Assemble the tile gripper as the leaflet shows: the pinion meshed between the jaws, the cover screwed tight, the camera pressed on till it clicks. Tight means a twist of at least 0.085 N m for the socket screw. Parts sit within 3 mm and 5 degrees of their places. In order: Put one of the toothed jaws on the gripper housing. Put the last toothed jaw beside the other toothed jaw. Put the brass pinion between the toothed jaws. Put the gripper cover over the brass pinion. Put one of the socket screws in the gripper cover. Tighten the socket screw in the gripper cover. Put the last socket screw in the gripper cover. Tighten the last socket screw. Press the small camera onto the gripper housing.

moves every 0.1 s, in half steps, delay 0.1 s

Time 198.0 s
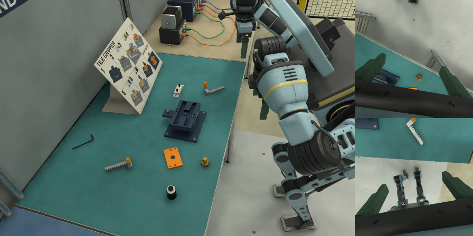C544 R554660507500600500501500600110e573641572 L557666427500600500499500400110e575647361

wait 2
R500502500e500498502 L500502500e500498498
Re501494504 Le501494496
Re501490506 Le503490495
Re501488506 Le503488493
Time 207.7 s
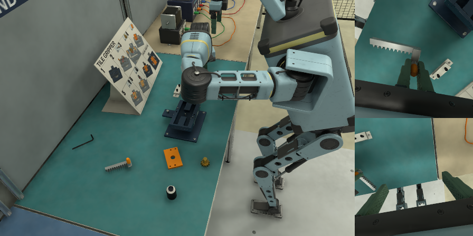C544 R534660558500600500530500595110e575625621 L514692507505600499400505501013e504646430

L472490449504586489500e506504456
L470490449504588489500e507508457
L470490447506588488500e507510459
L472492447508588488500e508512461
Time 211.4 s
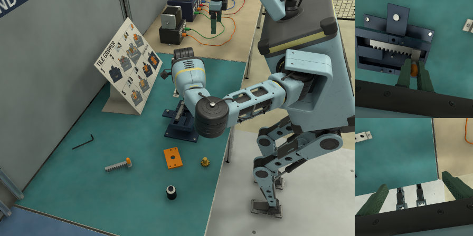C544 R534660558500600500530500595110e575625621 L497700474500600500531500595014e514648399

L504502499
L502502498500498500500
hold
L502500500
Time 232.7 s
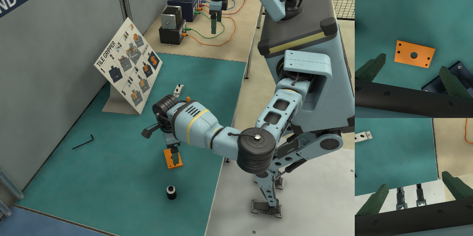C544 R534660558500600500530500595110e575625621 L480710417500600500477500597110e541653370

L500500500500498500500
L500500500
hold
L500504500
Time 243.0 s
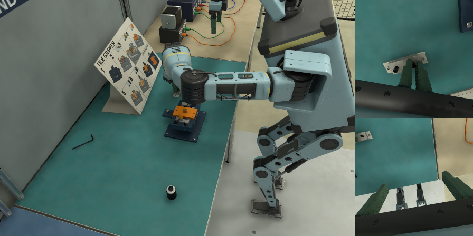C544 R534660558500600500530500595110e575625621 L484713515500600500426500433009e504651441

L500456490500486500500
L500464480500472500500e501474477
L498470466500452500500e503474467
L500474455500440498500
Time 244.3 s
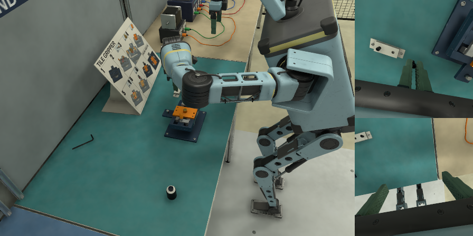C544 R534660558500600500530500595110e575625621 L484702502500600500482499402009e505644427

L501496494500490500500
L501494485500482498500
L501490475502468498500e505488476
L501488467500454498500
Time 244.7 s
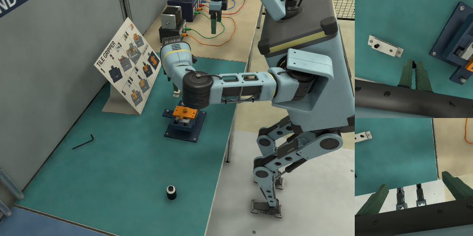C544 R534660558500600500530500595110e575625621 L484700498501600500501500400009e506643424

L500484455500440498500
L500480445499430496500
L501480440497422497500
L501480440497420497500e517484449
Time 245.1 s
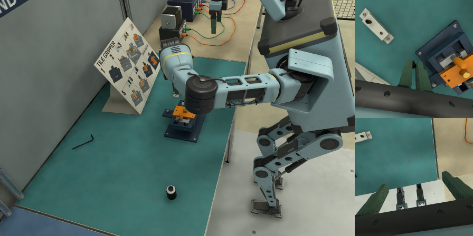C544 R534660558500600500530500595110e575625621 L485696486503600500553498415009e508641415

L501478438497420497500e522482450
L501478438495420497500e522488450
L499478441495422497500e523490454
L500480445495426497500e521492458
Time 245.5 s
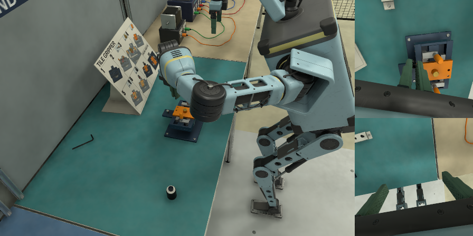C544 R534660558500600500530500595110e575625621 L485692473505600500591495459009e513638404

L500484453495436497500e519496465
L500492463496450499500e516496472
L501514475498468498500
L500528490500486500500
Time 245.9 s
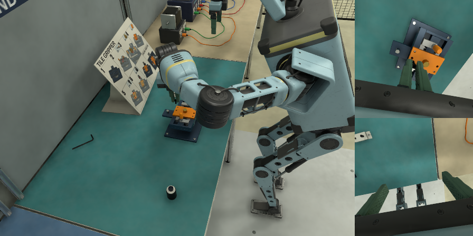C544 R534660558500600500530500595110e575625621 L485691466507600500599493489009e516638397

L499528496500496500500
L500518498
L500512500
L500508500500500500500
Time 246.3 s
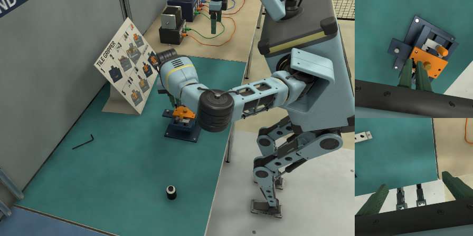C544 R534660558500600500530500595110e575625621 L485696465507600500599493491009e516640397

hold
hold
hold
L498504500
L498508500
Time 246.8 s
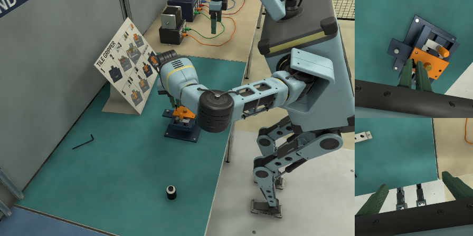C544 R534660558500600500530500595110e575625621 L484696465507600500599493491009e516640397

L500508500
L500508500
L500510500
L500512500
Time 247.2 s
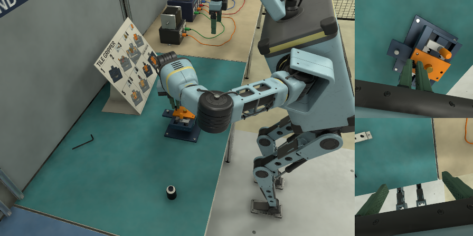C544 R534660558500600500530500595110e575625621 L484698465507600500599493491009e516641397

hold
hold
hold
L500502500
L500506500
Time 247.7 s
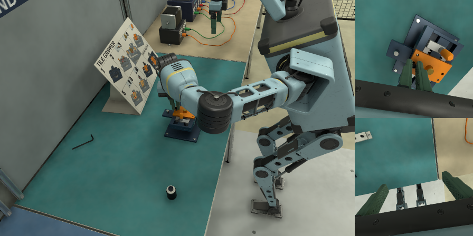C544 R534660558500600500530500595110e575625621 L484700465507600500599493491009e516642397

L500508500
L500506500
L500504500
L498502500498506500500
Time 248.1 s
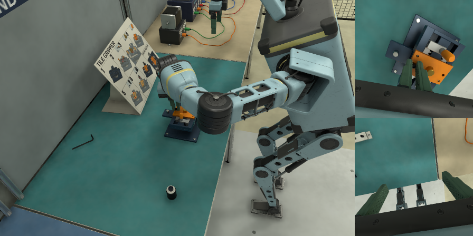C544 R534660558500600500530500595110e575625621 L484701465507600500599493491009e516642397

L500502500498544500500
L500502500500584500500e495498507
L500502502500604500500e497496507
L500502502500606500500e497500505
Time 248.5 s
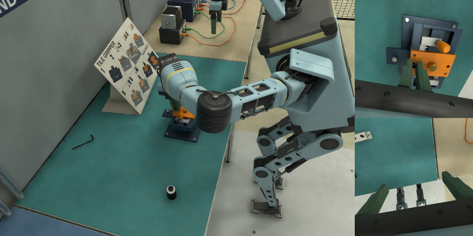C544 R534660558500600500530500595110e575625621 L485701465505600495582493443009e515642398

L500502502500606500500e498502502
L500502502500606500500e498504502
L500502502500608498500e500502500
L500500502500608498500e502502498
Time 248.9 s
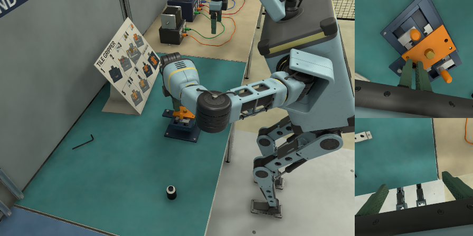C544 R534660558500600500530500595110e575625621 L485701465500600492506492400009e515642398

L500500500500608498500e503504493
L500500500500606500500e505504493
L500500500500606500500e506504488
L500500500500606500500e508502488
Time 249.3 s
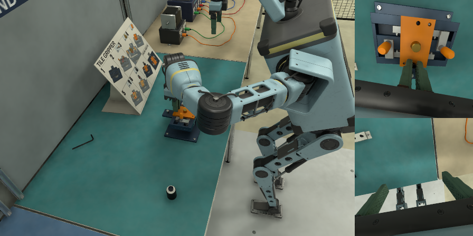C544 R534660558500600500530500595110e575625621 L485701465495600494441492420009e516643396

L500500500500608500500e508504488
L500500500500608498500e508504488
L500500500500606498500e506504490
L500500500500606500500e506504490
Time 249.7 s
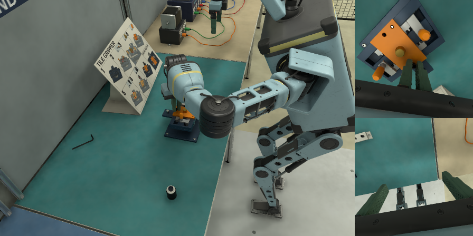C544 R534660558500600500530500595110e575625621 L485701465493600499401493487009e518644394

L500500500500606500500e506506490
L500500502498606500500e504506491
L500500502498606500500e503504495
L500500502500608500500e503506495
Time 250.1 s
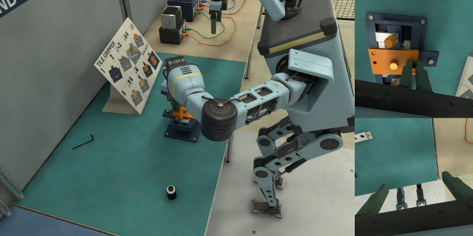C544 R534660558500600500530500595110e575625621 L484701465494600504421493561009e519645392

L500500502500608500500e502502498
L500500502500606500500e498504502
L500500502500606500500e497504505
L500500502500606500500e497502505
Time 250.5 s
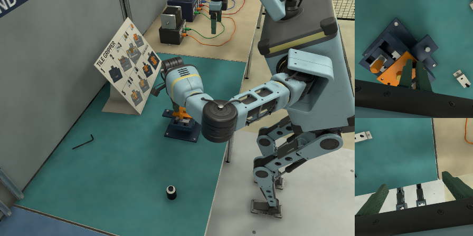C544 R534660558500600500530500595110e575624621 L484701465499600507489493599009e519645392

L500500502500606500500e494508508
L500500502500608500500e494506508
L500500502500608500500e492502512
L500500502500600500500e494500510
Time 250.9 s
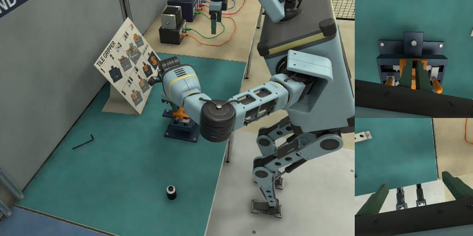C544 R534659558500600500530500595110e575625621 L484701465505600504571494570009e517647394

L500500500500562500500
L498500500500522500514
L498500500500502500508
hold
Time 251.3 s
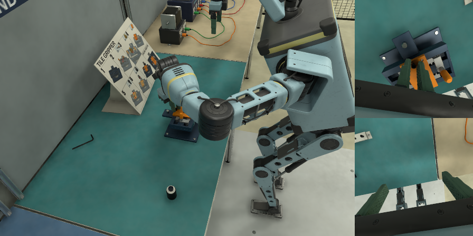C544 R534660558500600500530500595110e575625621 L484701465505600503583494556017e517647395

hold
L500500500500492500500
L500500500498454498500
L502500500495412497500
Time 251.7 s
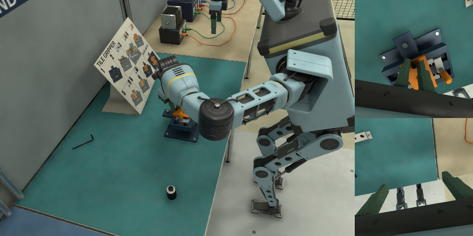C544 R534660558500600500530500595110e575625621 L484701465505600504573494568017e517647395

L502500500495392497500e502490500
L500500500493390497500
L500500500493390497500
L502504500495388497500
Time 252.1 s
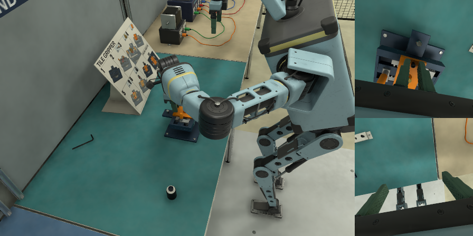C544 R534660558500600500530500595110e575625621 L484701465505600503501497600017e517646395

L500500498496388499500e502492498
L500500498495390497500e500488502
L500498500495390497500e500492500
L498498500496388499500e500492502
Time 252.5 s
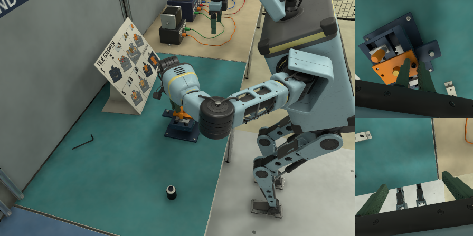C544 R534659558500600500530500595110e575625621 L484700465503600503427500568017e517644395

L502504500495388497500e498498502
L500496502496388499500e500492502
L502504500495388497500e498498502
L498496500496390499500e500492500
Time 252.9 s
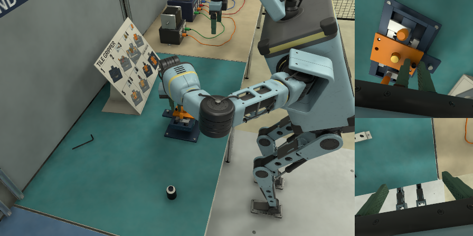C544 R534660558500600500530500595110e575625621 L484701465503600502402503480017e517643395

L500502500496390499500e500496500
L500496500496388501500e500494500
L502498500498388500500e502494500
L502500500498390498500e502494500
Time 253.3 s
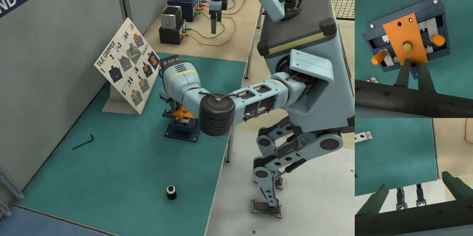C544 R534660558500600500530500595110e575625620 L485701465501600501440502420017e517642395

L500500500498388498500e498494502
L498502500498388498500e500494502
L498502500498390500500e500496500
L498500500498388500500e500494500
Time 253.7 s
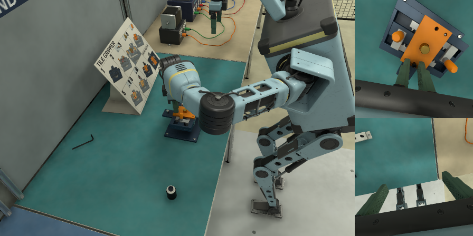C544 R534660558500600500530500595110e575625621 L484701465501600501519500402017e517640395

L500500500498388500500e500496500
Re500502500 L500498500498388500500e502494500
L500500500498388500500e502492500
L500500500500390502500e502492500
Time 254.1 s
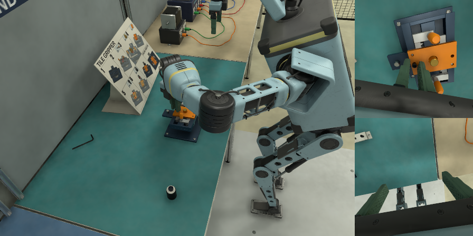C544 R534660558500600500530500595110e575625621 L484701465501600500586499449017e517639396

L500498500500390502500
L500500498500396500500
L502502500500434500500
L500500500
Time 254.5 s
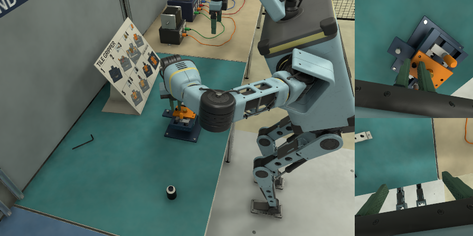C544 R534660558500600500530500595110e575625621 L484701465500600500599500515017e517639396

hold
L500500500500500500500
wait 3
L500502500500500500483
hold
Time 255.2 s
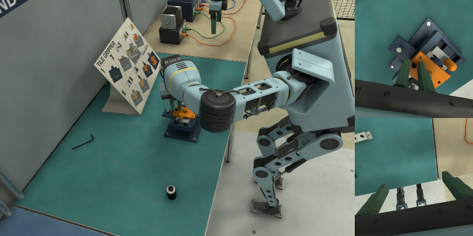C544 R534660558500600500530500595110e575625621 L484701465500600500599500517016e517639396

hold
hold
L500502500500508500500
L500502500498546500500
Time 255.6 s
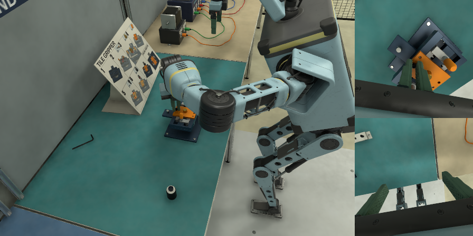C544 R534660558500600500530500595110e575625621 L484701465500600500599500514009e517639396

L500502500498588500500e498500502
L500502500500608500500
L500502498500610498500
L500502498500610498500e500504500
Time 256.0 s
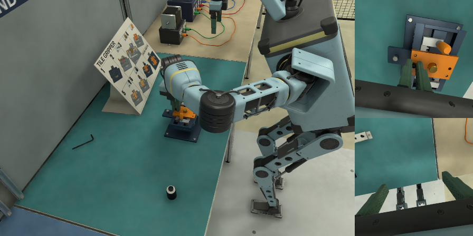C544 R534660558500600500530500595110e575625621 L484701465500600500583500445009e517640396

L500502500500612500500
L500502500500612500500
L500502500500612500500e498504498
L500502500500612500500
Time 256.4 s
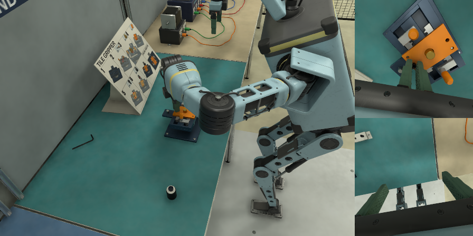C544 R534660558500600500530500595110e575625621 L485701465500600500515500401009e517641395

L500502500500612500500
L500500500498610500500e498500500
L500500500498610500500e498498502
L500500500500612500500e500502500
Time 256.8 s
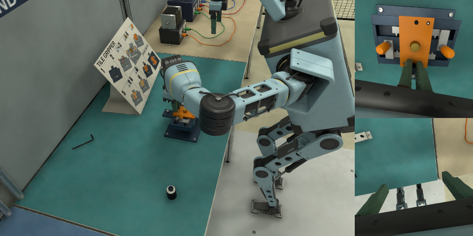C544 R534660558500600500530500595110e575625621 L485701465499600500437499423009e517641395

L500500500500612500500e500504500
L500500500500612500500e498502500
L500500500500612500500e498502500
L500500500500612500500e498504500
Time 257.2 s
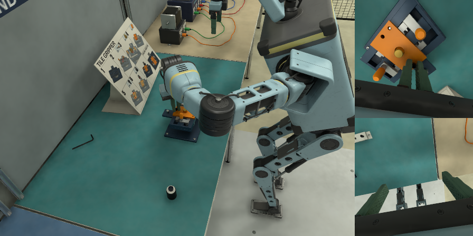C544 R534660558500600500530500595110e575625620 L485701465500600500400500506009e517642395

Re498502500 L500500500498612500500e498506500
L502500502498610500500e498504502
L502500502500610500500e500502500
L502500502500612498500e500504498
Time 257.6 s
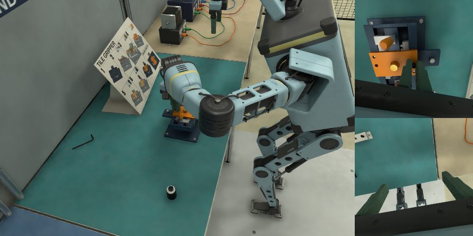C544 R534660558500600500530500595110e575625621 L484701465499600500437499578009e517643395

L502500500500612498500e498506502
L502500500500612498500e500502500
L502500500500612500500
L502500500500612500500
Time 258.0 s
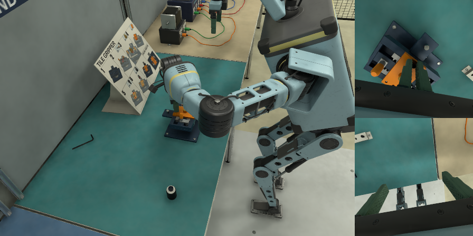C544 R534660558500600500530500595110e575625621 L484701465499600500516500599009e517644395

L502500500500612500500
L502500500500610498500e500498500
L502500500500602498500
L502500500500564500500
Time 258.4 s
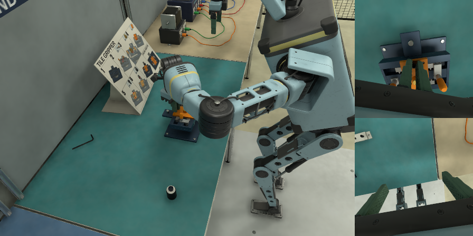C544 R534660558500600500530500595110e575625621 L484701465500600500576500565009e517644395

L502500500500524500515
L502500500500504500508
hold
hold
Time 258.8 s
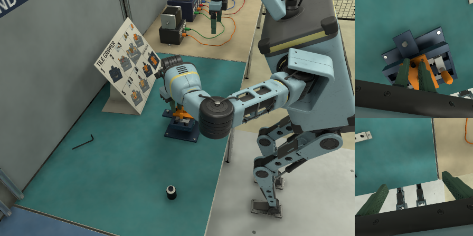C544 R534660558500600500530500595110e575625621 L485701465500600500583500556017e517645395

L498500500500492500500
L498500500500454500500
L500500500500412500500
L500500500500394500500e500494500
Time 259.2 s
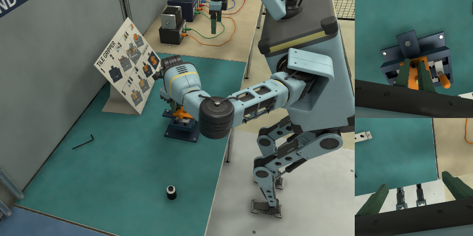C544 R534660558500600500530500595110e575625621 L484701465500600500559500581017e517645395

L500500500500390500500e500490500
L500498500500390500500e500492502
L502498500500390500500e500498500
L500500500500390500500e500498500
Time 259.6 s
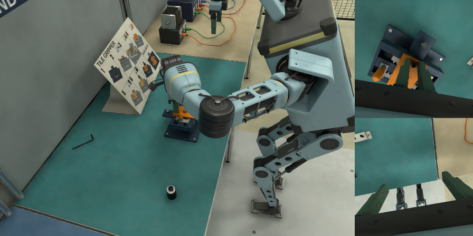C544 R534660558500600500530500595110e575625621 L485701465500600500471500596017e517643395

L502504500500390498500
L498498500500388500500e500494502
L500502500500388500500e500494500
L500502500500390500500e500492502
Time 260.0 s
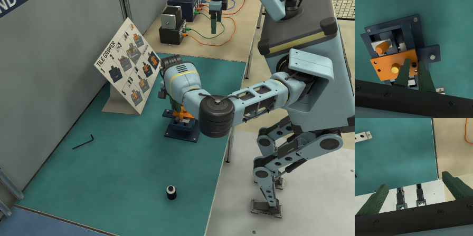C544 R534660558500600500530500595110e575625621 L485702465500600500410500543017e517643395

L502504500500390500500e500498500
L498498500500390502500e502494498
L502502500500390500500e500498500
L500498500500390500500e500496500
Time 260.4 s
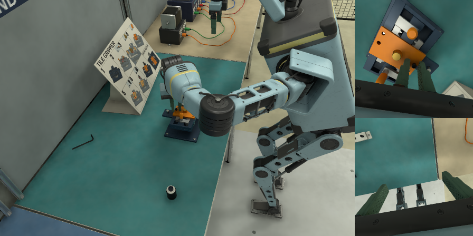C544 R534660558500600500530500595110e575626621 L485701465499600500407499463017e517642395

L500498500500390500500e500496502
L500500500500390500500e500496500
L498500500500388500500e500494500
L500500500500388500500e500496500
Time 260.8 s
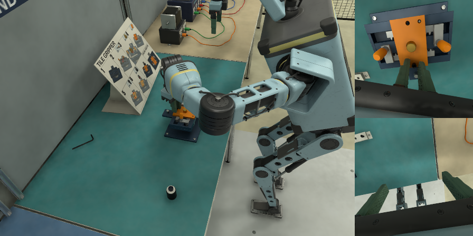C544 R534660558500600500530500595110e575625621 L485701465500600499465499406017e517641395

L500498500500390500500e500496500
L500500500500390500500e500496500
L500500500500390502500e502494500
L500500500500390502500e502496500
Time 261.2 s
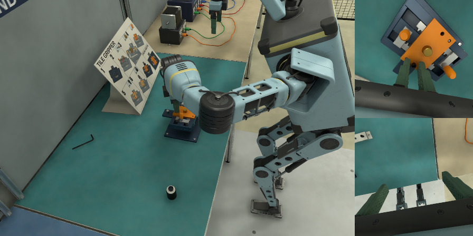C544 R534660558500600500530500595110e575625621 L485701465499600499545500411017e517640396

L500500500502390500500e502498500
Re500500498 L500502498502390500500e502496500
L500500498500388500500e502492500
L500500500500388500500e500494502
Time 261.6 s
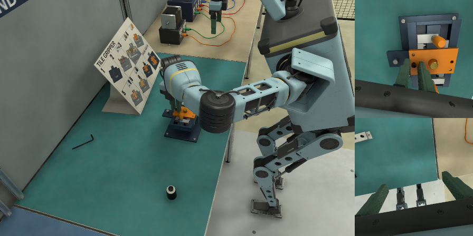C544 R534660558500600500530500595110e575625621 L485701465500600500593500464017e517639396

L500498502500398500500
L500500500500436500500
hold
hold
